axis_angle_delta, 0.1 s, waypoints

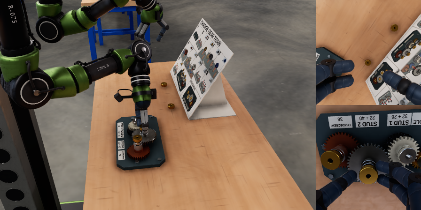R 354 -108 87, 0 -1 -100, -7 100 -1, 29, tips 0 -26 145, 12 20 147, -12 20 147. L 419 203 252, 0 0 -100, 85 52 0, 38, tips 0 28 130, 12 -27 130, -12 -27 131. Base. Camera 328 -951 698, 8 84 -53, 99 -10 -2

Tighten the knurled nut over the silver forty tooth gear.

right position: 0.0 0.0 0.0; rotation: -0.06 0.00 1.00 0.9; gripper: 2.9; thumb: 0.0 0.2 0.0; index: 0.0 0.1 0.0; middle: 0.0 0.2 0.0
left position: 0.0 0.0 -0.1; rotation: 0.62 0.19 -0.76 0.3; gripper: 3.7; thumb: 0.0 0.0 0.0; index: 0.0 0.1 0.0; middle: 0.0 0.0 0.0
base: 0.0 0.0 0.0
